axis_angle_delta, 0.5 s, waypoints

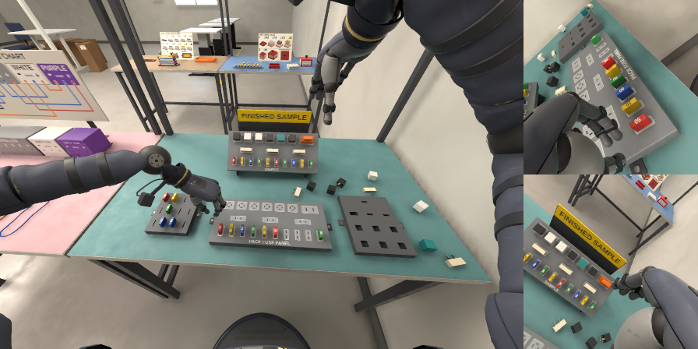R 494 -123 399, 0 0 -100, 100 0 0, 96, tips 15 -12 123, 21 106 124, 4 106 125, -13 107 122, -28 104 102. L 440 161 82, 0 0 -100, 5 100 0, 13, tips 15 -33 124, 24 -61 125, 7 -61 125, -10 -40 66, -21 -39 59. Base. Head 0 45. Camera 131 0 555, 71 0 -71, 0 -100 0

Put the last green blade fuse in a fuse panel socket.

right position: 0.0 0.0 0.0; thumb: 0.0 0.0 0.0
left position: 3.5 14.7 -1.0; rotation: 0.87 0.48 0.08 0.3; thumb: 0.0 0.0 0.0; index: 0.0 0.0 0.0; middle: 0.0 0.1 0.0; ring: 0.0 0.0 -0.1; little: 0.0 0.0 0.0
base: 0.0 0.0 0.0
